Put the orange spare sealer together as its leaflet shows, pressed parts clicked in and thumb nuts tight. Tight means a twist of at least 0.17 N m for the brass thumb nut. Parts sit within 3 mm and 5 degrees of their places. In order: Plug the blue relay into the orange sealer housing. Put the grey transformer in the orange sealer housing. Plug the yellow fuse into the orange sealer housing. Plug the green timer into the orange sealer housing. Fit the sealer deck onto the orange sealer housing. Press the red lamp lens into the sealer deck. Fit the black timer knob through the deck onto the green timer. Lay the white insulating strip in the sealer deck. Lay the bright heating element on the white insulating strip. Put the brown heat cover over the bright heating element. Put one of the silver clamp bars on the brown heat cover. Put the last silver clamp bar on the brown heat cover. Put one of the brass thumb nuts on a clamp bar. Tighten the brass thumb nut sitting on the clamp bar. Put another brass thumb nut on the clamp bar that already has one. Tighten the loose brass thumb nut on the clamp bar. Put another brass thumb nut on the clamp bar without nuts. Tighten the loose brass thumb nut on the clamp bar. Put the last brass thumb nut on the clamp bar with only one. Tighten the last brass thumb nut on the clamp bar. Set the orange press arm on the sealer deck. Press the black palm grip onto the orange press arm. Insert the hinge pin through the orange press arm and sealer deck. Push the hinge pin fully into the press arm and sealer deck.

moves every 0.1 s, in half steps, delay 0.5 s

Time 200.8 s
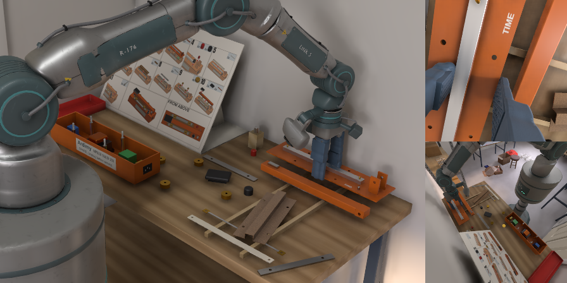C528 R568709613500600500431500428049e499593573

hold
R496492499
R478490491
R456486484
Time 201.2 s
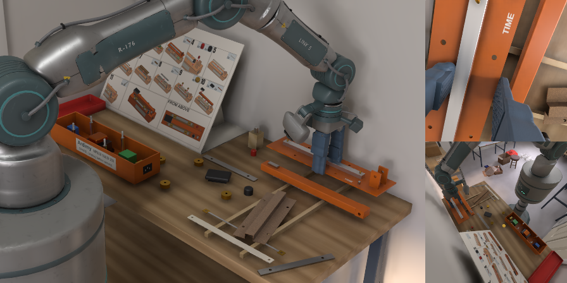C528 R568706612500600500431500428049e498590572

R433480476501500499500
R419476470
R410476467
R410476467
R412476465
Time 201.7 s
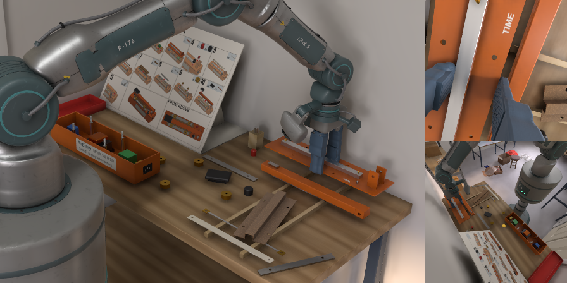C528 R564705611500600500431500428049e496585571

R412474465
R410476467
R409478471
R406482477
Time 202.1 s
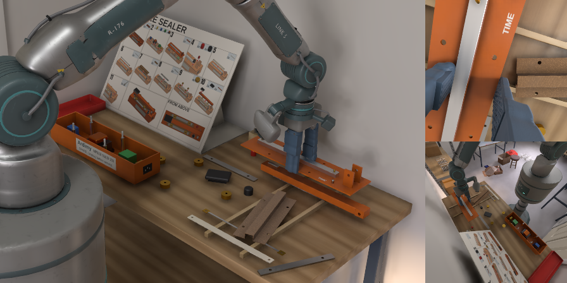C528 R547701604501600501431501428049e488569569

R404482486
R402484499
R404484509
R405488522
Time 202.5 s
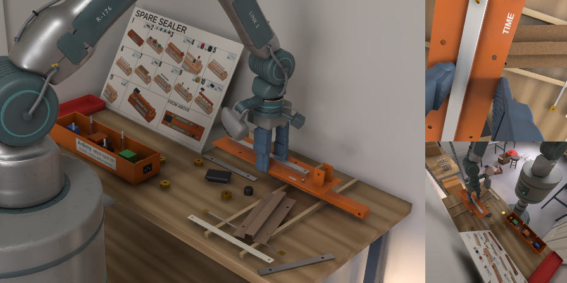C528 R528697598501600501431501428049e479557566

R409490532
R414494543
R417496549501498501500
R418496554
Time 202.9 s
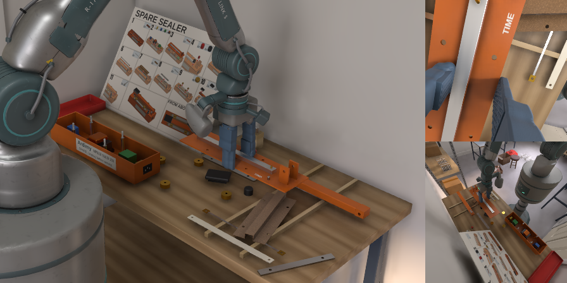C528 R511695596501600500431501428049e472550565

R420494555
R419494555
R419496555
R419498555501498501500
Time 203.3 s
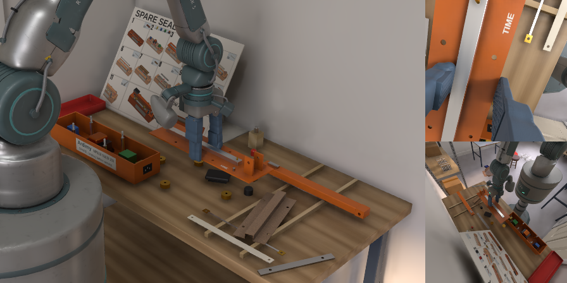C528 R491694605500600500431500428049e459546572

R422498555
R422498554
R420498556
R419498554503498500500
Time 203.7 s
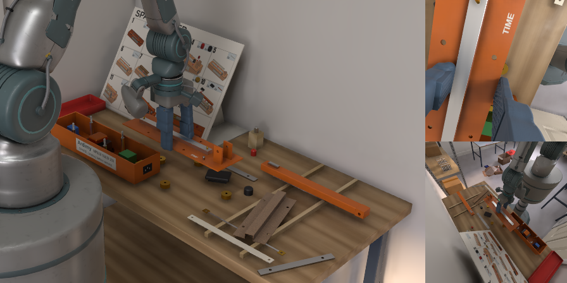C528 R474694616500600500431500428049e450545578

R419496554
R423498550
R432500544
R445500537
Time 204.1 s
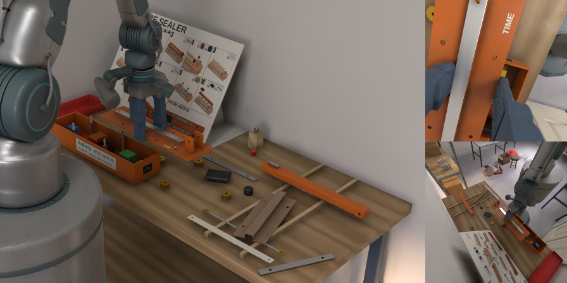C528 R458694628500600500432500427049e440546585

R454500529
R464500520
R475500512
R487498507
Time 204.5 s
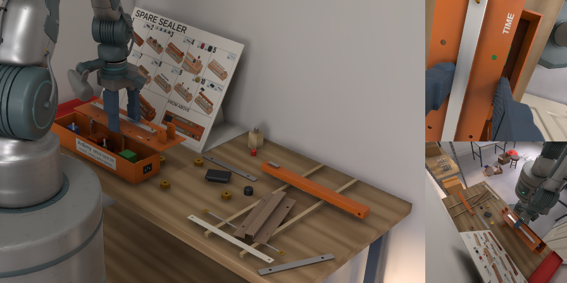C528 R442695638500600500432500427049e431548590

hold
hold
hold
hold
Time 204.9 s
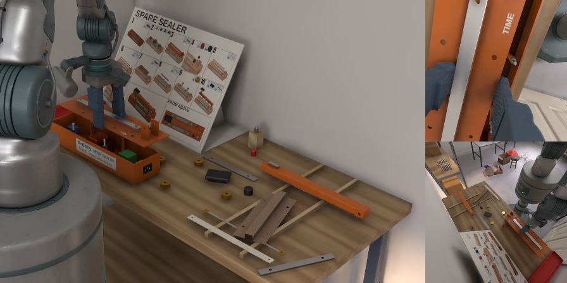C528 R434696643500600500432500426049e426550593

hold
R502494496
R503494494
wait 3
R496498493
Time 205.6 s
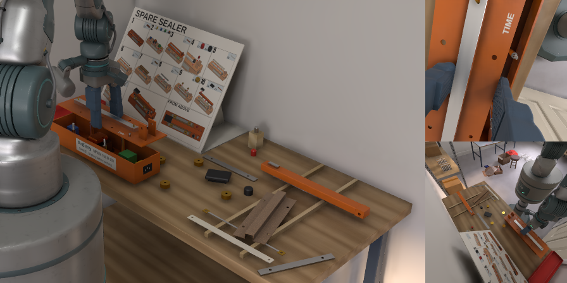C528 R434696643500600500432500426049e426550593

R491498487
R484500480
R481502474501498499500
R484506477
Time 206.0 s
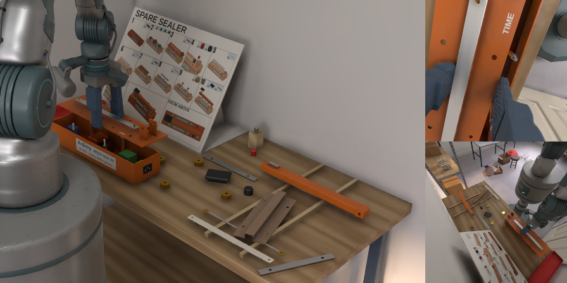C528 R434696643500600500432500426049e426550593

R487508482
R493506490500500500500
R496504493
hold
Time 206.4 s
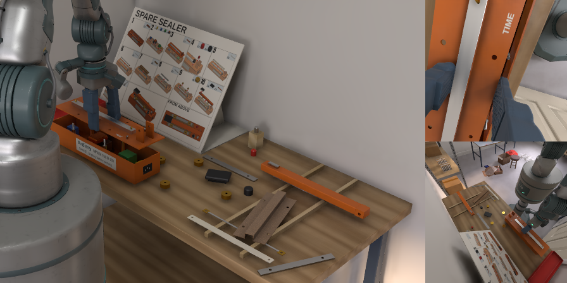C528 R431697640500600501433500426049e425549593

hold
hold
R500496497
R500500497
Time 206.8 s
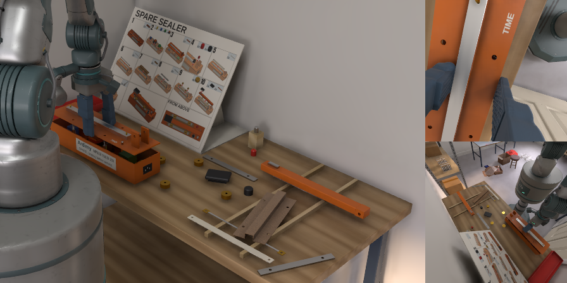C528 R430699638500600500433500426049e424550593

R500502497
R500502497
R500500497
R500500497
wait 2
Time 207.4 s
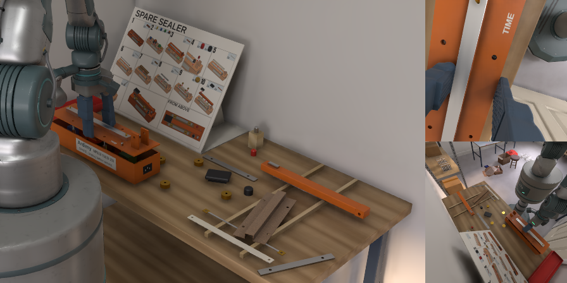C528 R429700637500600500433500426049e424551594

hold
R500498497
R500500497
R500502497
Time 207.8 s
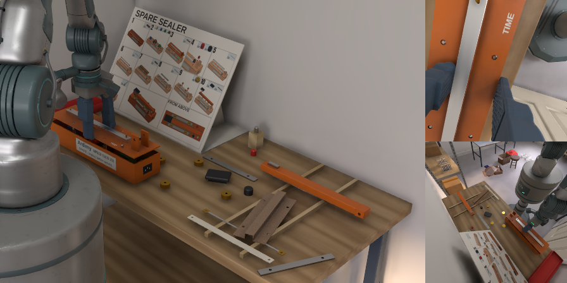C528 R430701637500600500433500426049e424551595

R500504497
R500504497
R500504497
R499504499
R500504497
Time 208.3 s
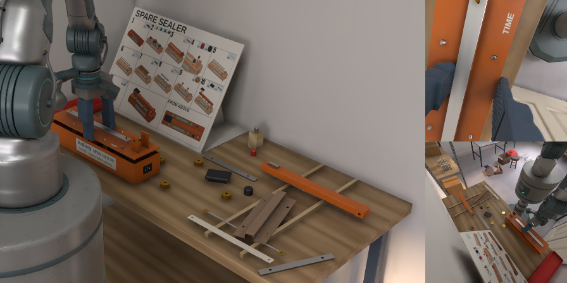C528 R430702637500600500433500426049e424551595

R500504497
hold
hold
hold
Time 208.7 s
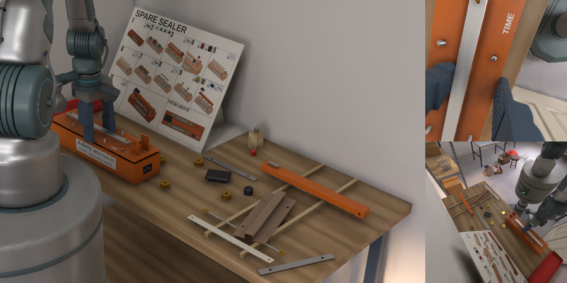C528 R430703637500600500433500426049e424553596

R500498497500500500514
R497498497500500500508
hold
R499500496
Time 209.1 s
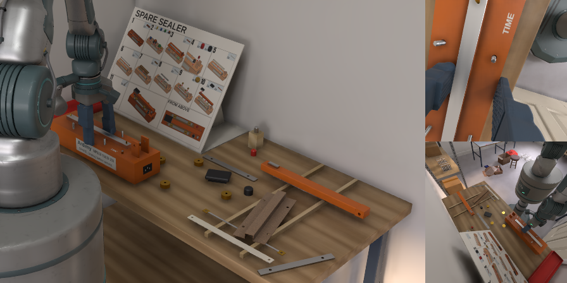C528 R430705637500600500433500426049e424554597

hold
hold
hold
R500484497
R500470497
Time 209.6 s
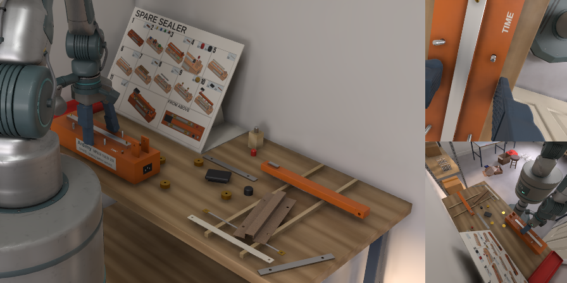C528 R429705637500600500433500426058e424554597

R503454497
R512448495499502501495
R542458489497506503500
R569478483498510504491
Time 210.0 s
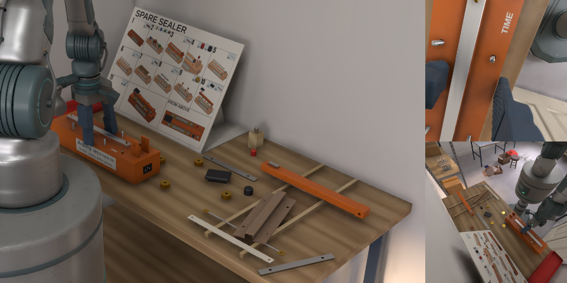C528 R429704637500600500433500426058e424553597

R588494480497512506500
R591498478496512504495
R591500476496512504500
R591500476497512503495
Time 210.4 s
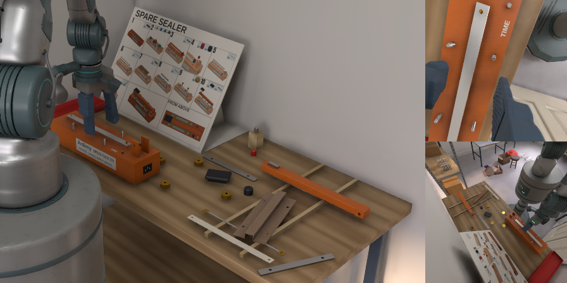C528 R433695636499600500432499427053e426548590

R592500475496514502500
R591500478496514502496
R595502476495512504500
R602502473495512504495
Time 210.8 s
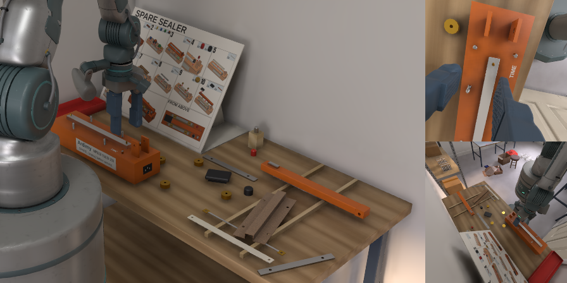C528 R451695632495600498426495433044e438548588

R604502473496512502500
R602502475497512501496
R602506477497512501500
R603508489496510500500
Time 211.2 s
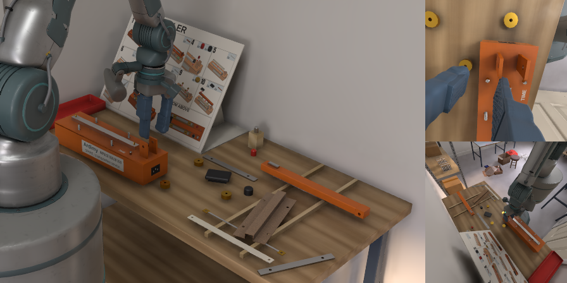C528 R466695629492600496420491440035e447550587

R589512510496508500500
R581514531498504499497
R574520546498502499500
R570522554
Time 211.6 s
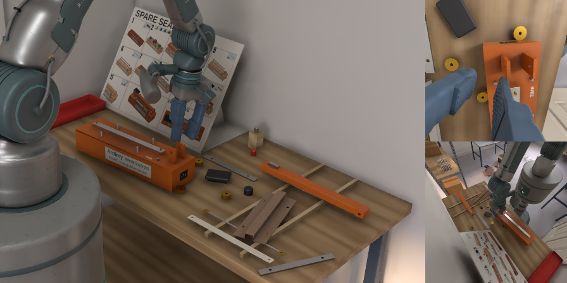C528 R486696625488599494416486448026e459554584

R566524559501500498500
R566524559
R566524559
R562526557501500498503
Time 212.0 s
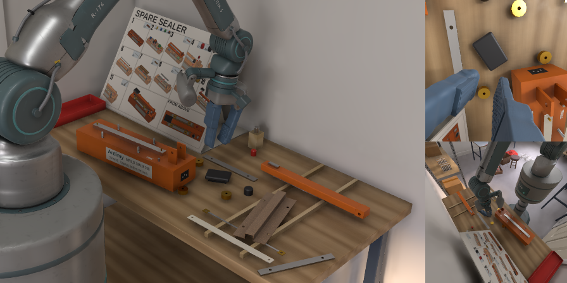C528 R505699628485599493413484453023e470563584

R552528546
R537530531
R523524517503500499495
R512516507
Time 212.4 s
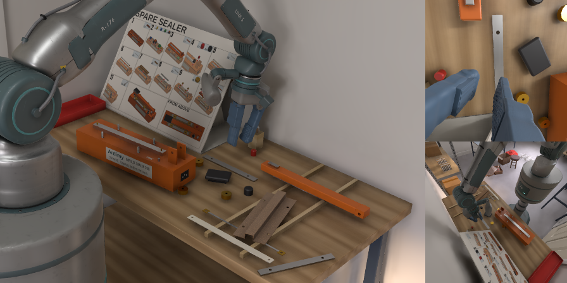C528 R521705642485599492413483453023e479582592

R506506502
R500500500501500498506
R498498499
hold
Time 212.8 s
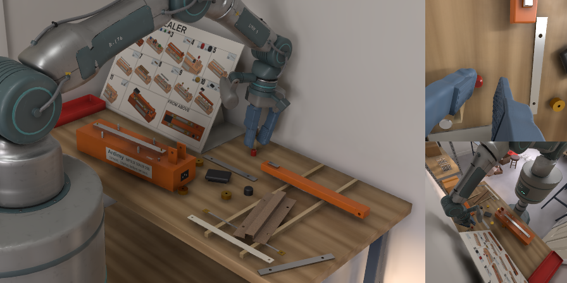C528 R529710649485599492413483453026e482595595

hold
hold
hold
hold
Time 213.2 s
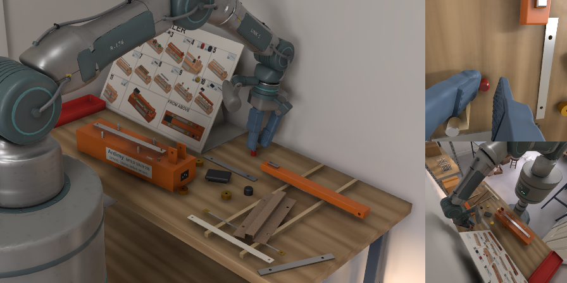C528 R531712650486599493413484453021e483599595

R495476491
R491452485
R484426478
R473418473500498500506
R453426473501494498500
R433442474503488497513
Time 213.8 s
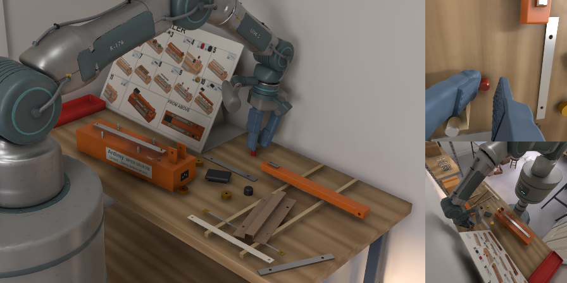C528 R530711650486599492413484453021e483598595

R416464476504482495500
R408478478504480496507
R403486480503480495500
R404486481503480495507
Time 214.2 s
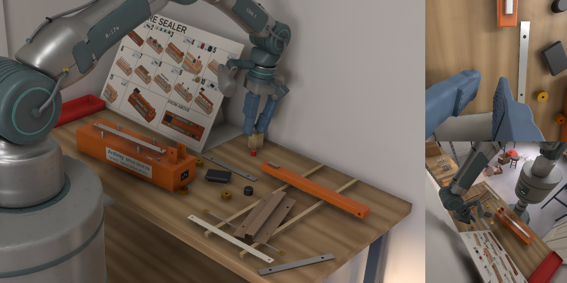C528 R527698646487599493414485452021e480585592

R404486481503478495500
R403488483505478496507
R403486482505480497500
R407486480504482496505
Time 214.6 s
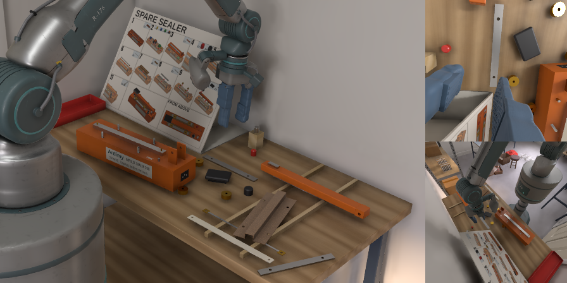C528 R507691641492600495421491440041e467564588

R411490479503482497500
R416496480503486497500
R426502482502490499500
R435508481502494499500
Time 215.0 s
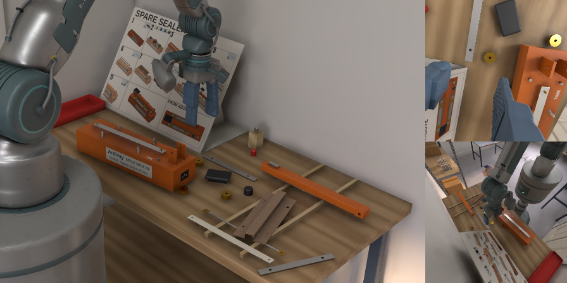C528 R489689638496600498429496429055e458556586

R442512482
R447514483501498502505
R451516485
R454516482
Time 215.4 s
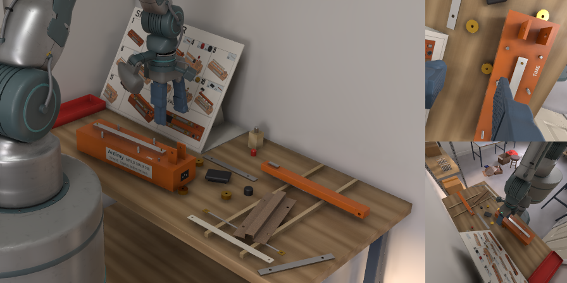C528 R471688634500600500438500422060e447548584

R454516482
R455514484498500501497
R463510488
R476506491
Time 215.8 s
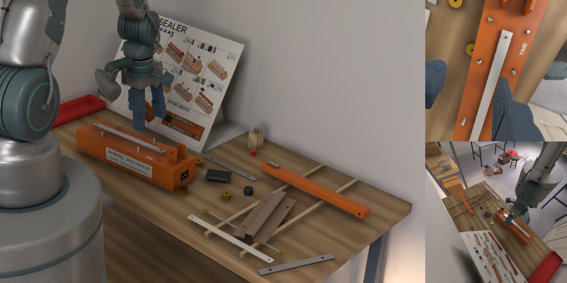C528 R458692631500600501440501420064e440546585

R488502494
hold
hold
hold
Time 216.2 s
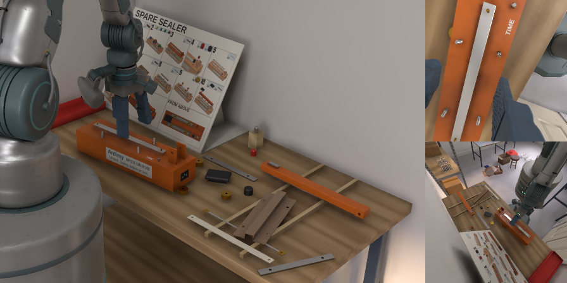C528 R450695628500600500440500420062e436546587

hold
R499506498502500499503
R499514498502500499497
R502524499
R502526499500500500493
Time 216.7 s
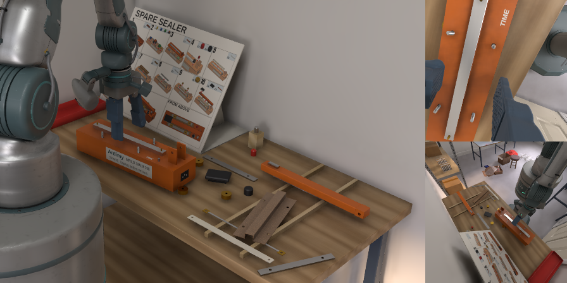C528 R448696628500600500440500420062e435546587

R502524499
R500518500
R502512499
R500506497
hold
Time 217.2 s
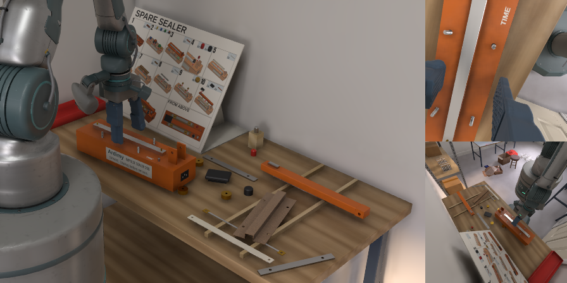C528 R448700628500600500440500420058e436550590

R499498498
hold
hold
R502498499501500502497
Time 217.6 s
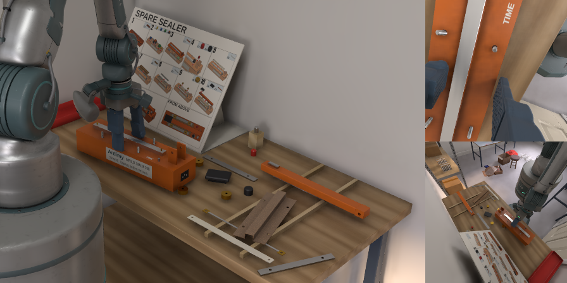C528 R448704628500600500440500420058e437552593

R502498499501500502492
R502498499
hold
hold
R500498497500500500490
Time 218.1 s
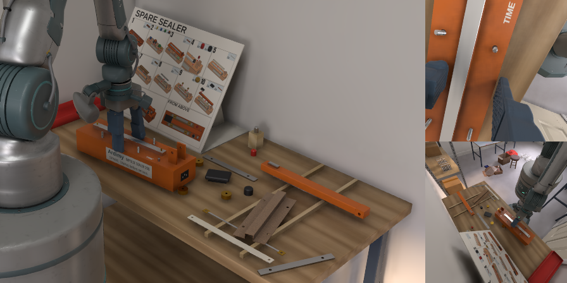C528 R448704629500600500440500420058e437552593

R500498497500500500490
R500498497500500500490
hold
hold
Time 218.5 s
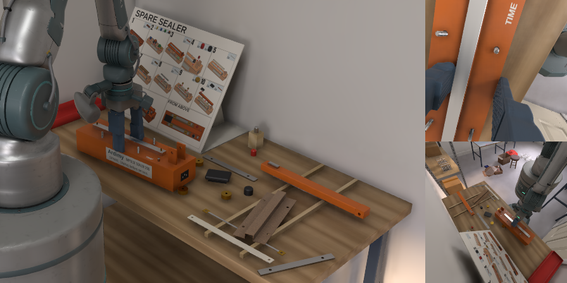C528 R449704629499600500440500420050e437552593

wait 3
R497498500
R496498501
R491498502
R490500503502502499500
R482500506
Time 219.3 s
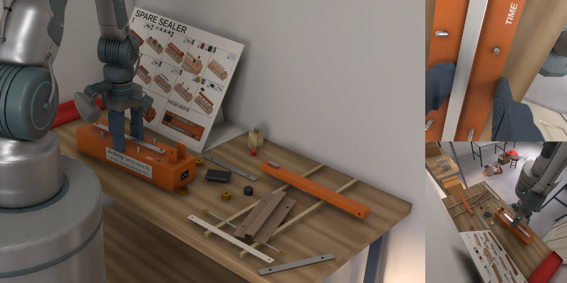C528 R449704629499600500440500420049e437552593

R477500510500504500500
R473500514
R468498515503502500500
R467498516503502500500
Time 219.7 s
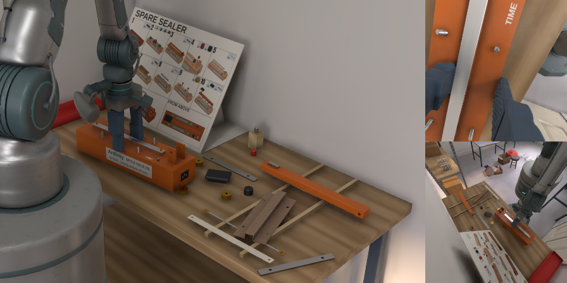C528 R448704629500600500439500421049e437552593

R470498517503502500500
R473498514
R475498513503500500500
R473498515503500500500
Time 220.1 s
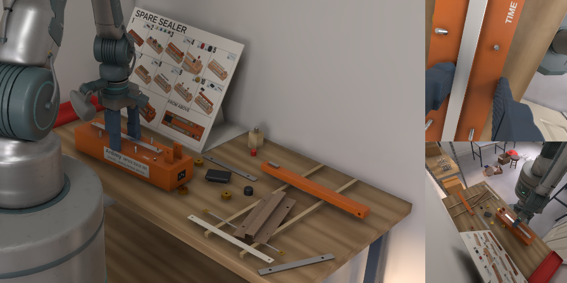C528 R445704631500600499437499422049e434553594

R473498515503502500500
R473498515
R473498515
R474498515503500500500
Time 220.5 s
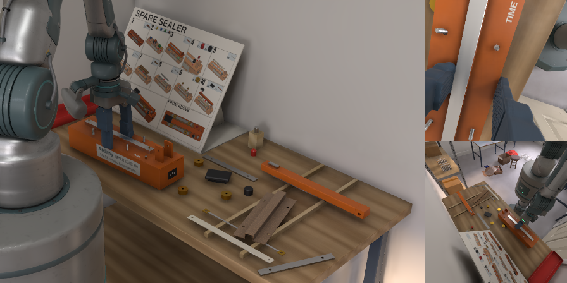C528 R440704633500600499435499424049e431553595

R474498515503502500500
R472498514
R472498514503502500500
R474498513
